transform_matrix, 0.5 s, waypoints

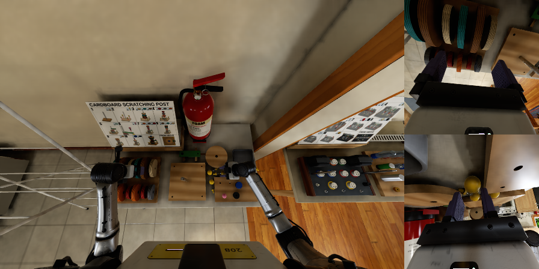R 300 -128 17, -1 57 -82, -100 -1 0, 36. L 287 347 189, 14 1 -99, 1 -100 0, 94. Base. Head 0 69. Camera 216 0 871, 36 0 -93, 0 -100 0
right matrix: 0.010 -1.000 -0.007 0.300 -0.821 -0.012 0.570 -0.128 -0.570 0.000 -0.821 0.017; gripper: 0.036
left matrix: 0.990 0.014 0.139 0.287 0.013 -1.000 0.007 0.347 0.139 -0.005 -0.990 0.189; gripper: 0.094
base: 0.000 0.000 0.000
head: 0.001 1.201

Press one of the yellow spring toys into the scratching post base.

right matrix: 0.017 -1.000 -0.012 0.302 -0.816 -0.021 0.578 -0.129 -0.578 0.000 -0.816 0.012
